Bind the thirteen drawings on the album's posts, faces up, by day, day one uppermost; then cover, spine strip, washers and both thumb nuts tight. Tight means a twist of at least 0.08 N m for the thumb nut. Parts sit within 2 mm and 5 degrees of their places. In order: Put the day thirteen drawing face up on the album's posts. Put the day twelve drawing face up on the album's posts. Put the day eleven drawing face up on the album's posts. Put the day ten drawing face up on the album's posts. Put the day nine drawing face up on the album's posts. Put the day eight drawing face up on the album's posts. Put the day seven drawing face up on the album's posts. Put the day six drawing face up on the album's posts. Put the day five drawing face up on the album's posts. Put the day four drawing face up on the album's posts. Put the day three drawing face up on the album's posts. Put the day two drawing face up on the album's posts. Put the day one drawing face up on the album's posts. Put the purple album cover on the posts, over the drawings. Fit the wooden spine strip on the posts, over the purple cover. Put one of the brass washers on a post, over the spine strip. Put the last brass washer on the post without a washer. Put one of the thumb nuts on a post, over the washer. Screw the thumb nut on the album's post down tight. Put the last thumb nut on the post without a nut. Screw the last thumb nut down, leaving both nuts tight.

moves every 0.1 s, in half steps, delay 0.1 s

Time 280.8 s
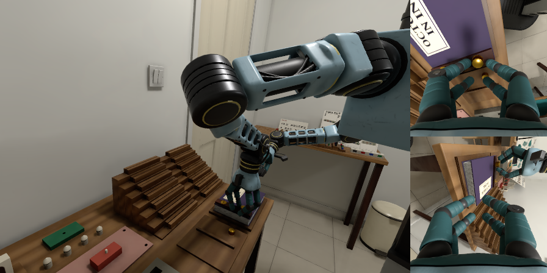C516 R562590445445548432469412463012t518486631i519514631m481514631r481486631e662540457 L535597384495600495563500423024t518520631i519480631m481483630r481517630e503505330

Li500499500m500497501
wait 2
L501498502t501495500i500506500m500505500r500495500
Li500505500
Lt500495500i500505500m500505500r500495500
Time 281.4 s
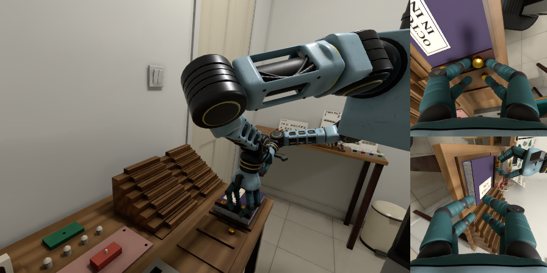C516 R562590445445548432469412463012t518486631i519514631m481514631r481486631e662540457 L535597384495600495564500423021t518519631i519481631m481481631r481519631e503505330

Lt500495500i500506500m500505500r500495500
L502500499t500499500i500501500m500505500r500495500
Lm500505500r500495500
Lm500505500r500495500
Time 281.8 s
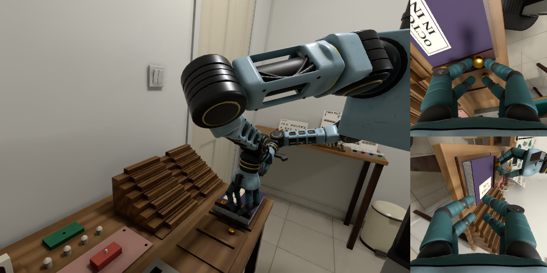C516 R562590445445548432469412463012t518486631i519514631m481514631r481486631e662540457 L535597384495600495564500423016t519516632i519483632m481487631r481513631e503505330

Lm500505500r500495500
Lm500505500r500495500
Lm500505500r500495500
L502500499500502500500t500493497i500511496m500509496r500491496
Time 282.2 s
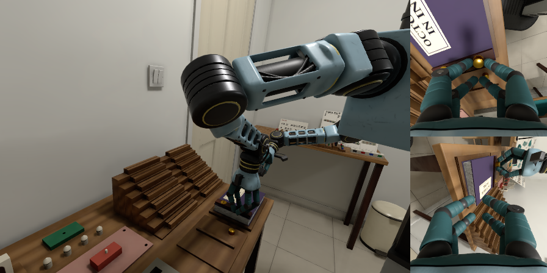C516 R562591445445548432469412463012t518486631i519514631m481514631r481486631e662540457 L535597384495600495564500423017t519516631i519483632m481492631r481508631e503505330

L500500500500514500500t500480490i500530484m500526483r500474483
L498500504500528500500t500470482i500543469m500538467r500462467
L497500506500540500500t500469481i500545465m500540463r500460463
L497500506500546500500r500461464
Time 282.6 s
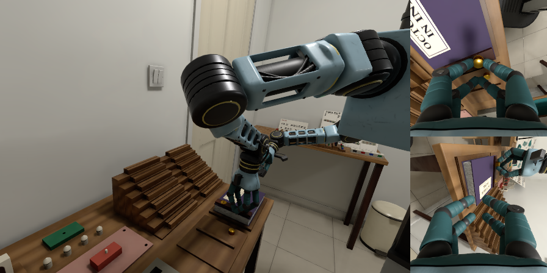C516 R562590445445548432469412463012t518486631i519514631m481514631r481486631e662540457 L535597385494600496557500418012t519513630i519485631m481495630r481505630e503505330

L498500508500548500500
L498500508500548500500
L498498508500548500500
L500498507500546500500
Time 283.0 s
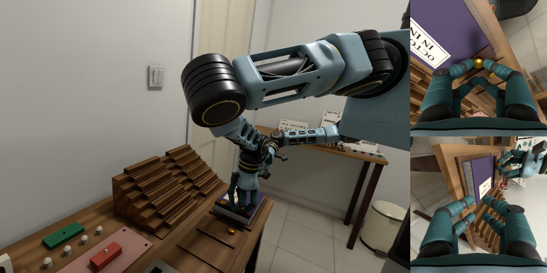C516 R562590445445548432469412463012t518486631i519514631m481514631r481486631e662540457 L534597386494600497534500406011t519513630i519486631m481496630r481505630e503505331

L500498507500546500500
L500498507500544500500
L500498504500534500500
hold
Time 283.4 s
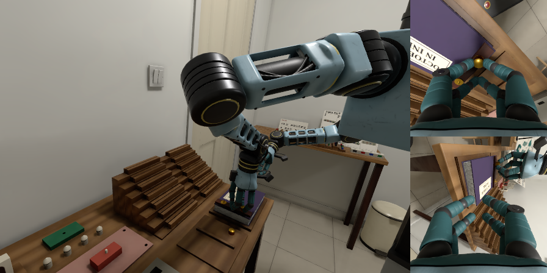C516 R562590445445548432469412463012t518486631i519514631m481514631r481486631e662540457 L534597387493600499511500401011t519513630i519486631m481496630r481505630e503504331

L501498502
hold
hold
hold
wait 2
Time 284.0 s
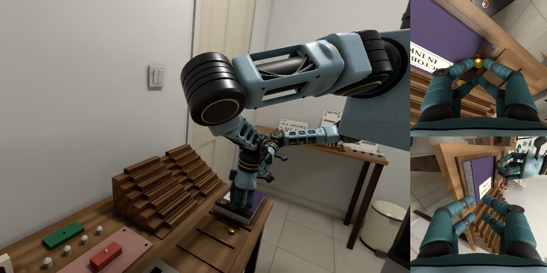C516 R562590445445548432469412463012t518486631i519514631m481514631r481486631e662540457 L534597387493600499505500400011t519513630i519486631m481495630r481505630e503504331

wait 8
Lt499484492i501526486m500523485r500477485
L502494499t500499500i500499500m500501500r500501500
L500484500t500502500i500498500m500498500r500502500
L500474500501498502500i500499500m500499500r500501500
L500466496500488500500t500502499i500498499m500498499r500501499
L500466488500470500500t500505500i500495500m500493500r500507500
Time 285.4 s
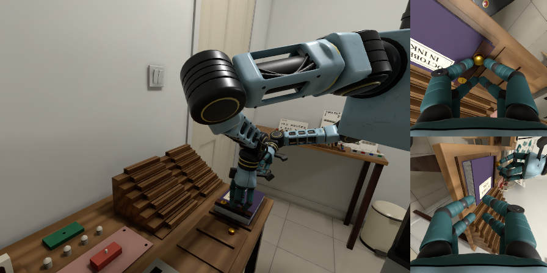C516 R562590445445548432469412463012t518486631i519514631m481514631r481486631e662540457 L534595387493600500505500400016t519516630i519484631m481493631r481507630e503503330

L497476476499436498500t500504501i500496500m500488500r500512500
L493488465501404497500m500488501r500511501
L491502454502374496500t499501501r500508501
L489508446504358495500
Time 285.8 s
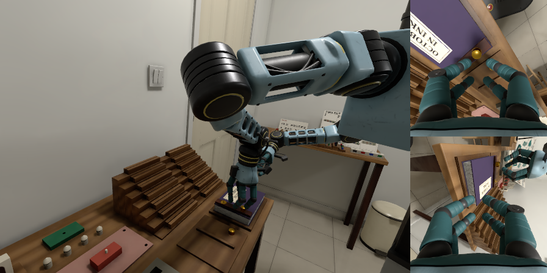C516 R562591445445548432469412463012t518486631i519514631m481514631r481486631e662540457 L533591383495600497539500408024t519520631i519480631m481482631r481517631e503501326

L493512444504348495500
L494512443504344495500
L498512450505342497500
L501512455506342499500
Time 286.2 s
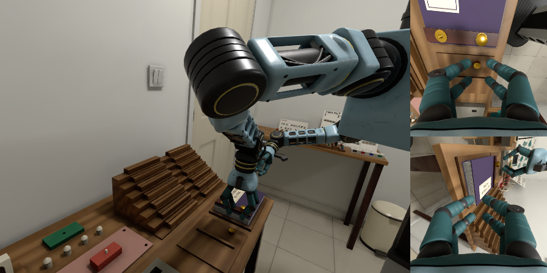C516 R562590445445548432469412463012t518486631i519514631m481514631r481486631e662540457 L531593375500600497593499464024t518520631i519480631m481480631r481520631e506498319

L502512464505350501500
L503510473505362501500
L503508482503392501500
L503506489503422501500
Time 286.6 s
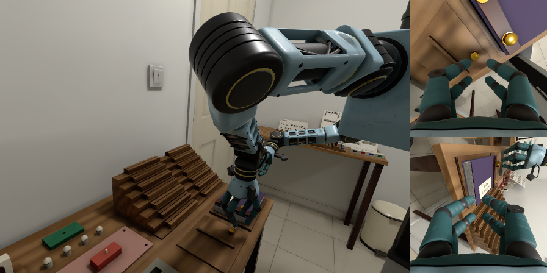C516 R562590445445548432469412463012t518486631i519514631m481514631r481486631e662540457 L531595370500600501591499541024t518520631i519480631m481480631r481520631e508495313

hold
L502500496500478500500
hold
hold
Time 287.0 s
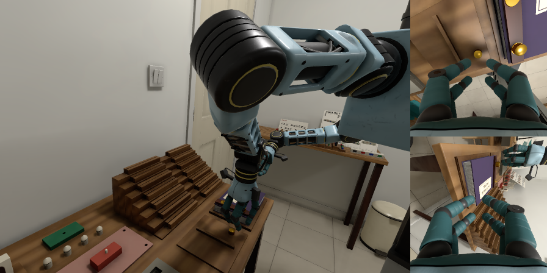C516 R562591445445548432469412463012t518486631i519514631m481514631r481486631e662540457 L532596369500600502578499563024t518520631i519480631m481480631r481520631e509494312

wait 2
L502504499501498502500
L503512498
L505528497500494500500
L505540497500492500500
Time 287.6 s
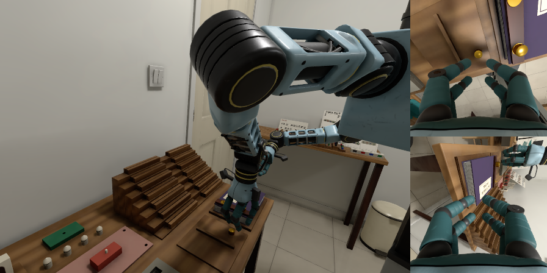C516 R562590445445548432469412463012t518486631i519514631m481514631r481486631e662540457 L532596368500600502577499564024t518520631i519480631m481480631r481520631e509495312

L504550500500490500500
L503552501500490500500
L503544501500490500500
L502532499
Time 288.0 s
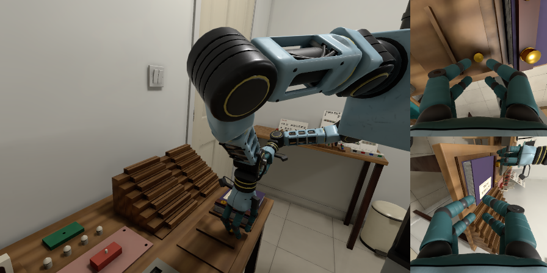C516 R562591445445548432469412463012t518486631i519514631m481514631r481486631e662540457 L532603368500600501574499568024t518520631i519480631m481480631r481520631e507499316

L503520498
hold
hold
hold
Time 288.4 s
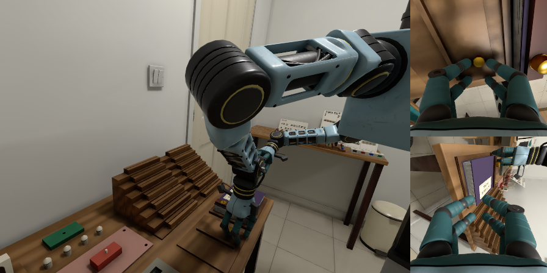C516 R562590445445548432469412463012t518486631i519514631m481514631r481486631e662540457 L532608368500600501572499570024t518520631i519480631m481480631r481520631e507501317

hold
Lr500501500
L501500502m500499500
hold
L499500503t500495500i500504500m500505500r500495500
Lm500505500
Lt500495500i500504500
Lt500497500i500504500m500504500r500496500
